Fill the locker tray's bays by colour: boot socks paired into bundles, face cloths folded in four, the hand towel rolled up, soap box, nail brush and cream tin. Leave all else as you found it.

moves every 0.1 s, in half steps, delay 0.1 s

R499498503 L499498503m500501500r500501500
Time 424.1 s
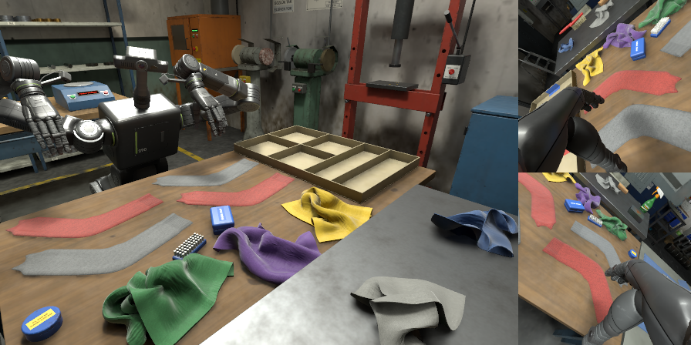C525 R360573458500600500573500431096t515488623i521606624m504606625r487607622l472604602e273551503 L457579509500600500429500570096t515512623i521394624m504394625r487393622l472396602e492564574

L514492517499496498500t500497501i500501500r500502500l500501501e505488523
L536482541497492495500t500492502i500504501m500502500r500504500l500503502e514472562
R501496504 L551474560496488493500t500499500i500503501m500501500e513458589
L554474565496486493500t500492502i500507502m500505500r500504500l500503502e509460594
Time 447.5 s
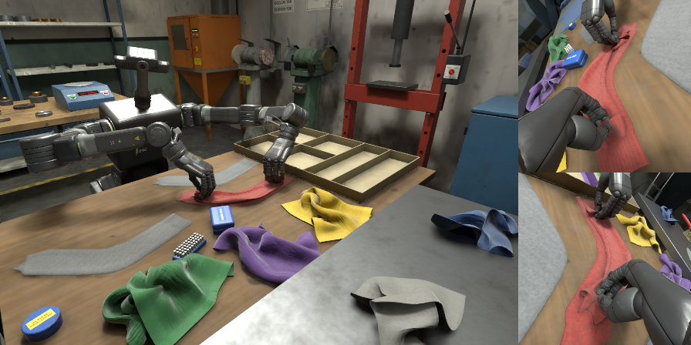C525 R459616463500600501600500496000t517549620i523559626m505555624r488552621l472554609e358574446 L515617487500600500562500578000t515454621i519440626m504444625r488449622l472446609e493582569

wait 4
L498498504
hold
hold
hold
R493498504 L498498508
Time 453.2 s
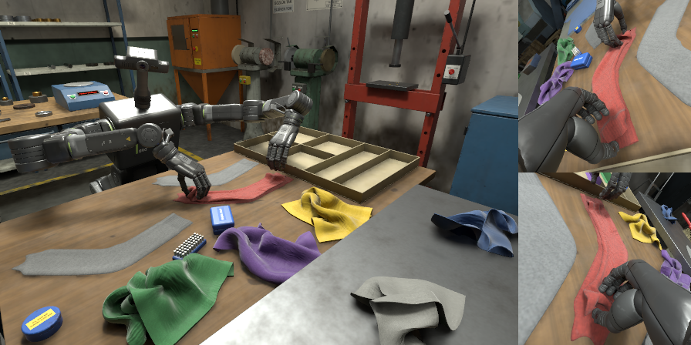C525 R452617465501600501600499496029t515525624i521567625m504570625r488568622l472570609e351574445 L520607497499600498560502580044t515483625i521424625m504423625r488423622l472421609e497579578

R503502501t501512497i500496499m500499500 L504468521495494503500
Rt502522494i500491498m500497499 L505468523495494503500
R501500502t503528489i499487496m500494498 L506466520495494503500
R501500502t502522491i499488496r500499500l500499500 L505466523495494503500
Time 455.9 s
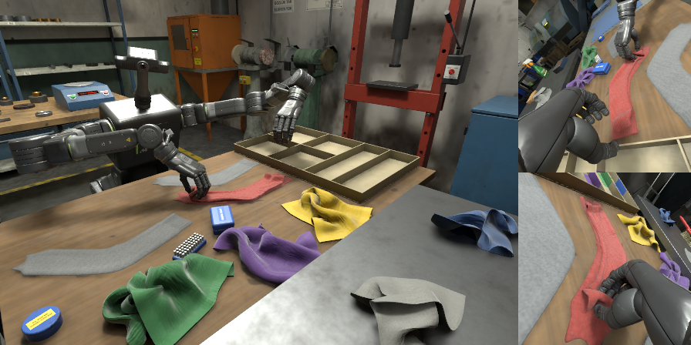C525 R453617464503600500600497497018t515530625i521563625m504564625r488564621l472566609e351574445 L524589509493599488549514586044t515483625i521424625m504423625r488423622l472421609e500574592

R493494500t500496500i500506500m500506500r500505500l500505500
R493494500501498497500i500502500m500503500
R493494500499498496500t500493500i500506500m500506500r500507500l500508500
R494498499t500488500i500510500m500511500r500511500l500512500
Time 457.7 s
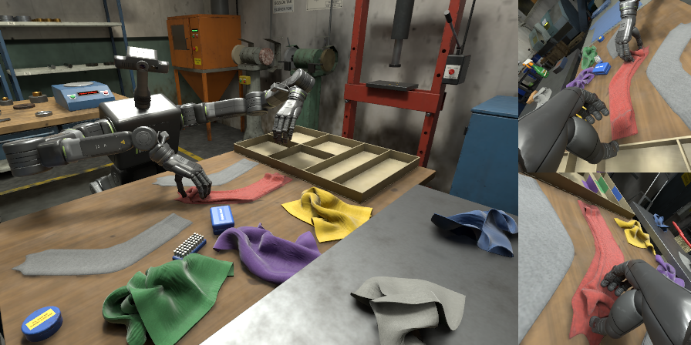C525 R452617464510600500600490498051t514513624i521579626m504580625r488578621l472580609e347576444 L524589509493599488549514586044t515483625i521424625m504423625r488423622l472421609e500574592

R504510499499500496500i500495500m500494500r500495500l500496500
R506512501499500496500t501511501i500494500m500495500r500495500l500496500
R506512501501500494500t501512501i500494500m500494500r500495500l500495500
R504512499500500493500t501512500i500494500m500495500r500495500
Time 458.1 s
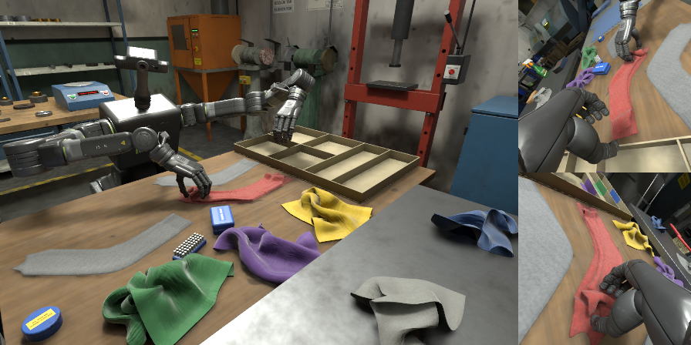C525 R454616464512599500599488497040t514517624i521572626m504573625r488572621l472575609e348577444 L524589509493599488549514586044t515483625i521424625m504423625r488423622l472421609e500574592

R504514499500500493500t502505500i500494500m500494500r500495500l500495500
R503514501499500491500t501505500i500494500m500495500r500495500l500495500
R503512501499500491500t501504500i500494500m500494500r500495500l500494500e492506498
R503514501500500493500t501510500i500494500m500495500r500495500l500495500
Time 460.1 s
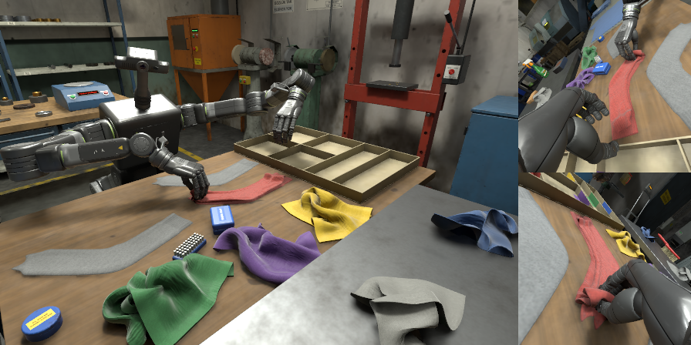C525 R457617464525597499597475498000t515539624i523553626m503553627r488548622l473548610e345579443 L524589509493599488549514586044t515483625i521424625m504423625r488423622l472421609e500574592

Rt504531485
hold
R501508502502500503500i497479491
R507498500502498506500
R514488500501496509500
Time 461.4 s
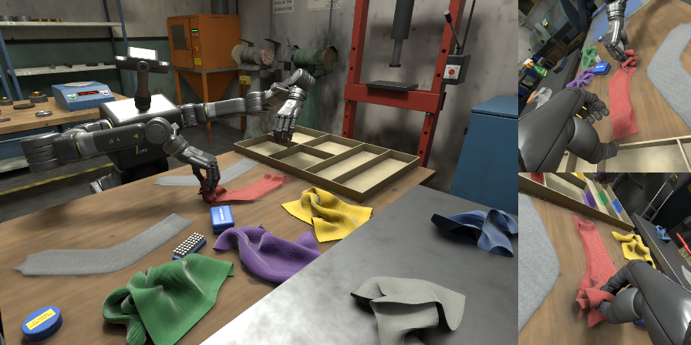C525 R465609463509600502599491506000t515539624i520554627m505553626r488547622l473548610e358574446 L524589509493599488549514586044t515483625i521424625m504423625r488423622l472421609e500574592

R526486500499492510500
R526488500498492508500
R524490501498492508500e545486518
R520490501500494507500e537488516
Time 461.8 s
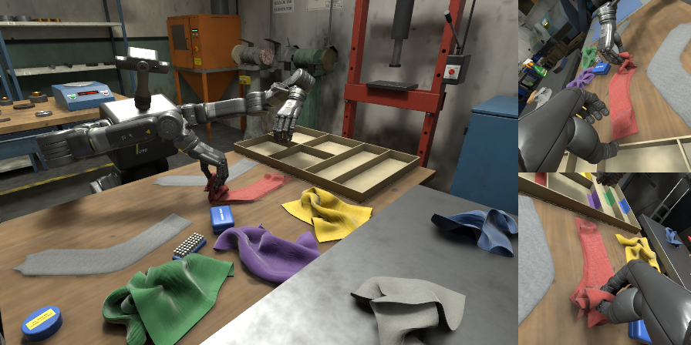C525 R470607463502600501599498512000t515539624i520554627m505553626r488547622l473548610e368572448 L524589509493599488549514586044t515483625i521424625m504423625r488423622l472421609e500574592

Re523496509
hold
hold
hold
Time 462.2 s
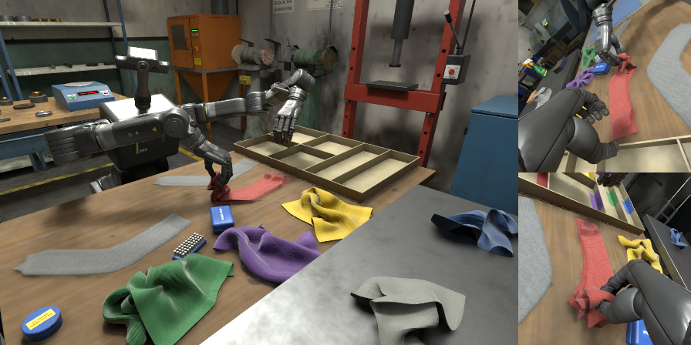C525 R473606463499600502599501514000t515539624i520554627m505553626r488547622l473548610e372570450 L524589509493599488549514586044t515483625i521424625m504423625r488423622l472421609e500574592

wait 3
R497500499
hold
R498498501500498500500
R498498501
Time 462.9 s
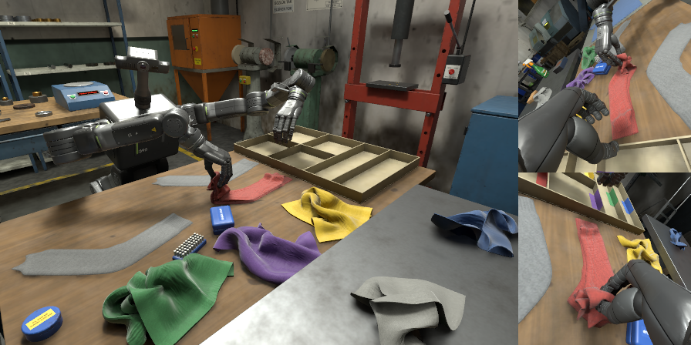C525 R472606463500600501599500514000t515539624i520554627m505553626r488547622l473548610e372570450 L524589509493599488549514586044t515483625i521424625m504423625r488423622l472421609e500574592

hold
hold
R507498503498498504500
R520500506497494509500
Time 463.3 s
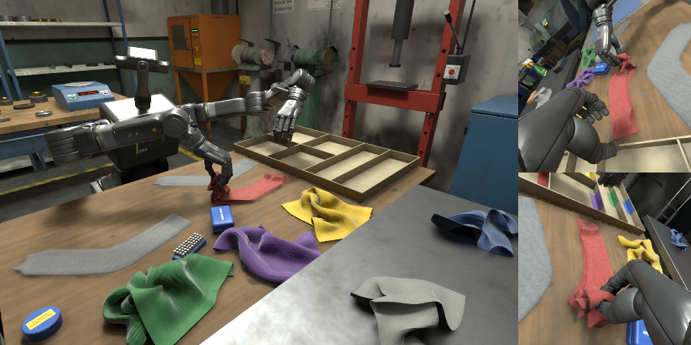C525 R473606463499600501599501515000t515539624i520554627m505553626r488547622l473548610e372571450 L524589509493599488549514586044t515483625i521424625m504423625r488423622l472421609e500574592

R530500509496490512500
R532502508497488514500
R529502508498488511500
R528504506498490511500
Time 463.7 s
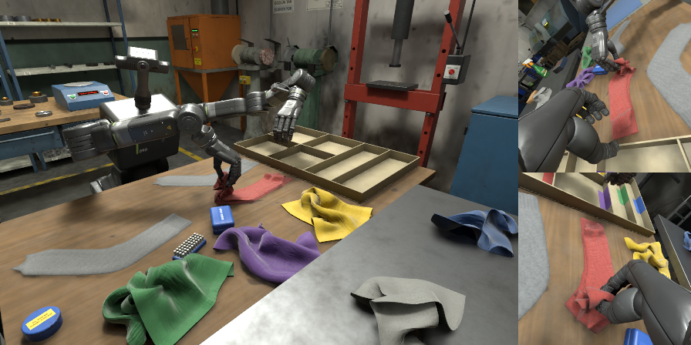C525 R479607464490599499597510522000t515539624i520554627m505553626r488547622l473548610e382570455 L524589509493599488549514586044t515483625i521424625m504423625r488423622l472421609e500574592

R526506507496490512500
R525510510496490512500
R524514508495490510500
R523518506495492510500
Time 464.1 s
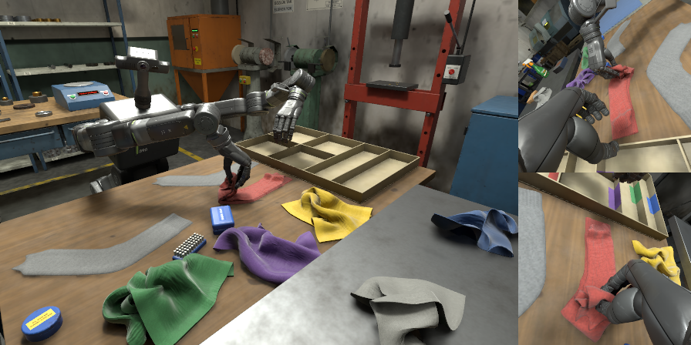C525 R485609466482598496594519529000t515539624i520554627m505553626r488547622l473548610e393570463 L524589509493599488549514586044t515483625i521424625m504423625r488423622l472421609e500574592

R523520509496492512500
R521520510496490512500
R513512508
hold
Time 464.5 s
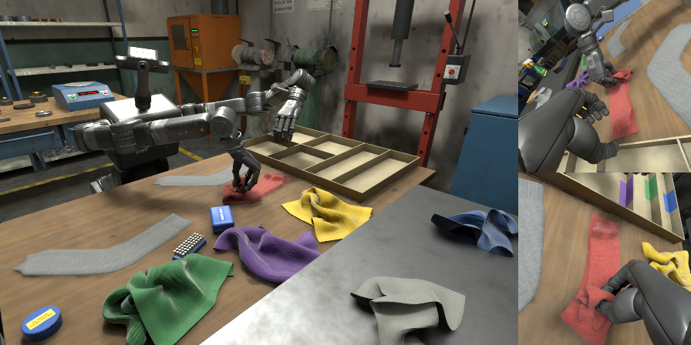C525 R489613467474596492590527534000t515539624i520554627m505553626r488547622l473548610e404572474 L524589509493599488549514586044t515483625i521424625m504423625r488423622l472421609e500574592

R497498499
R496498501500500500500
hold
hold
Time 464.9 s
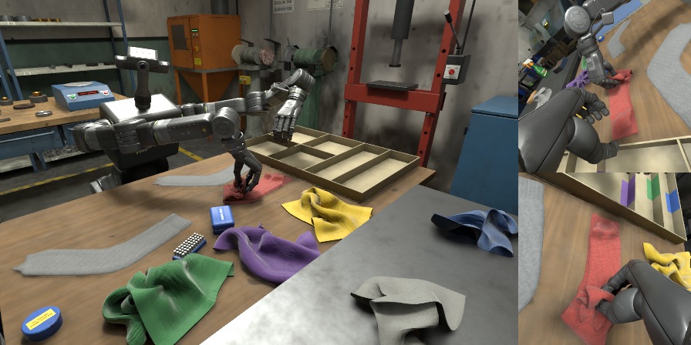C525 R490613468474596491590528534000t515539624i520554627m505553626r488547622l473548610e406572476 L524589509493599488549514586044t515483625i521424625m504423625r488423622l472421609e500574592

hold
hold
R494498499
R493498500
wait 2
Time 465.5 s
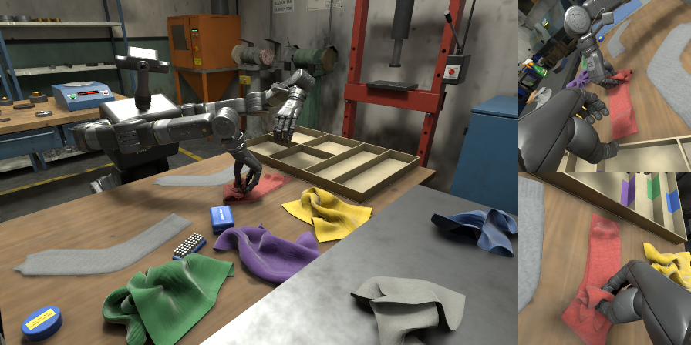C525 R490613468473596491590528534000t515539624i520554627m505553626r488547622l473548610e406572476 L524589509493599488549514586044t515483625i521424625m504423625r488423622l472421609e500574592

hold
R499498503t504529486i499480491m500490495l499501500
R501498504t502520492i500487495m499494497r500503500l499504500
R502498506t500502498i500503499m499504498r500510500l499511500
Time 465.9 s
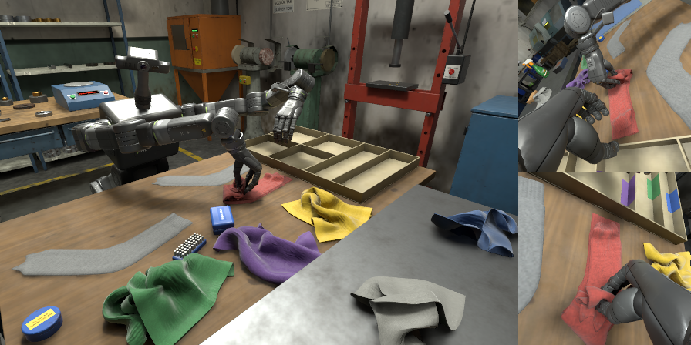C525 R490613468473596491590528534000t515539624i520554627m505553626r488547622l473548610e406572476 L524589509493599488549514586044t515483625i521424625m504423625r488423622l472421609e500574592

R502496503t499500500i499502499m500502499r500507500l500506500
R499494503t500493500i499510499m500508499r500510500l500510500
R496490501t500495501i500504499m500504501r500504500l501504500
R487482499502502492500t500490500i500508499m500508500r500508500l500508500
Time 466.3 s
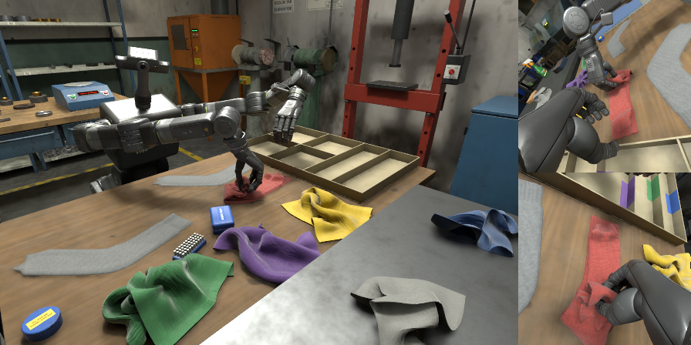C525 R491613468473596491590528534005t515537624i521557626m504556625r488556622l472557609e408572478 L524589509493599488549514586044t515483625i521424625m504423625r488423622l472421609e500574592

R482474498505506485500t500497500i500501500m500503500r500503500l500504500
R475466495505508482500t500493500i500506500m500507500r500508500l500507500
R475464497506508480500t500498500i500502500m500503500r500504500l500504500e445484448
R475466495506506480500t500493500i500507500m500507500r500508500l500508500e446490454
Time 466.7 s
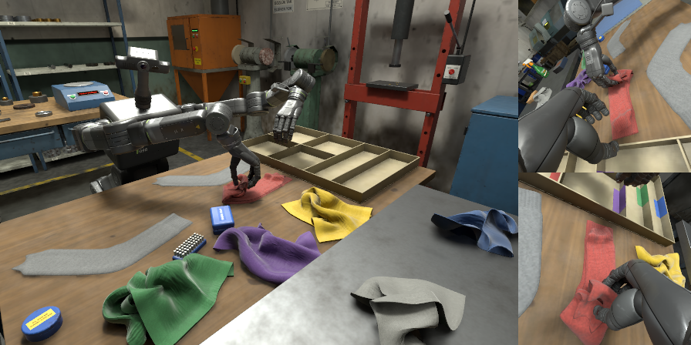C525 R489609468481598494593520532018t515530624i521564625m504563625r488563622l472565610e400571469 L524589509493599488549514586044t515483625i521424625m504423625r488423622l472421609e500574592

R474470493507506481500t500498500i500502500m500502500r500502500l500503500
R476482492507506481500t500493500i500507500m500507500r500507500l500507500
R473492489506508480500t500498500i500502500m500502500r500502500l500502500
R472498487507508478500t500493500i500507500m500507500r500507500l500507500
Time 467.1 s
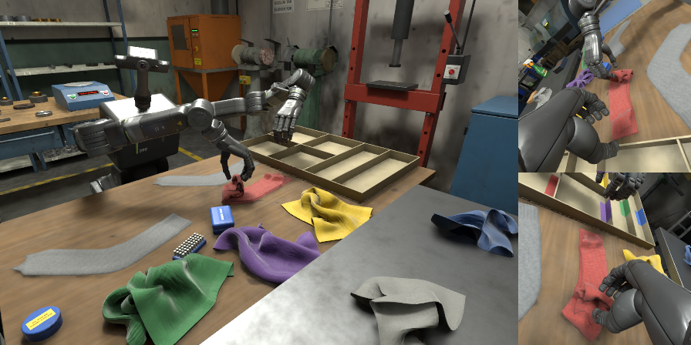C525 R485603467495600498596505528029t515525624i521569625m504569625r487569622l472571610e388569459 L524589510493599488549514586044t515483625i521424625m504423625r488423622l472421609e500574592

R471500485506506477500t500498500i500502500m500502500r500502500l500502500
R472504487505506478500t500493500i500507500m500507500r500507500l500507500
R475506488504506481500t500489500i500510500m500510500r500510500l501509500
R483502492504504488500t500489500i500510500m500510500r500511500l501511500
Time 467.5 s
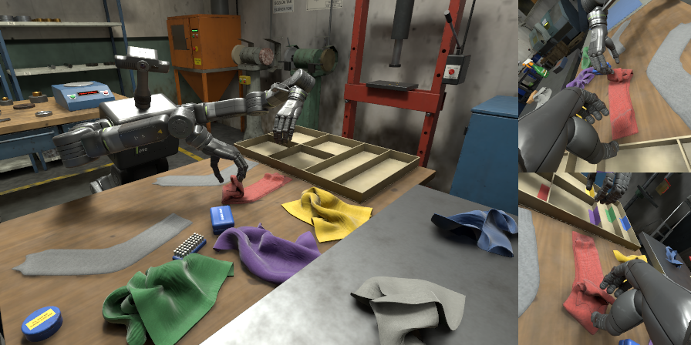C525 R481603464509600502597490524039t515520624i521574625m504574625r487575622l472576610e375574451 L524589509493599488549514586044t515483625i521424625m504423625r488423622l472421609e500574592

Ri500507500m500507500
hold
Rl500501499
Rl499502499
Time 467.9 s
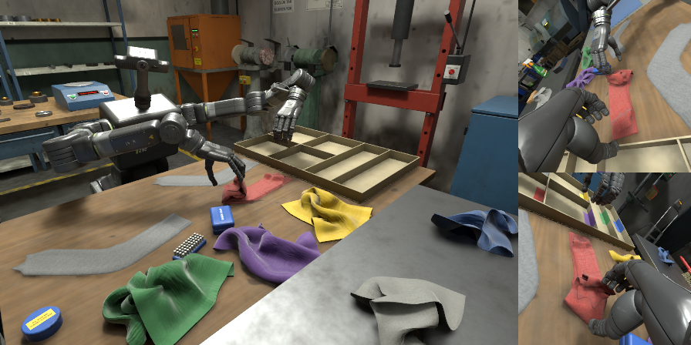C525 R478604463517599504596483521060t515509624i521585625m504585625r487586622l473588610e371576449 L524589509493599488549514586044t515483625i521424625m504423625r488423622l472421609e500574592

hold
Rl499502499
R498498501
Rl500502499
hold
R498498501
hold
